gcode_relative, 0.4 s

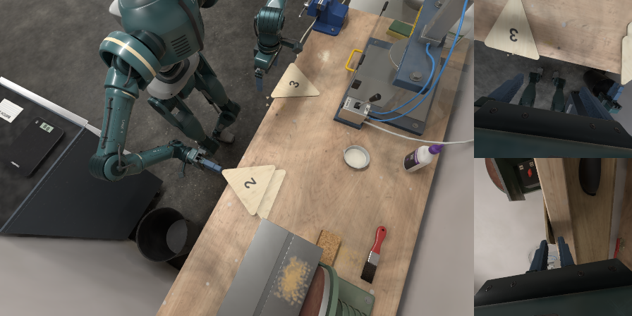R 371 -325 880, 100 1 0, 0 0 -100, 21. L 417 9 1088, 0 0 -100, 0 -100 0, 110. Camera 633 -510 1752, -24 28 -93, 88 47 -8

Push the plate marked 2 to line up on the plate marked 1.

T1 G91 G1 X2.4 Y-1.7 Z-3.9
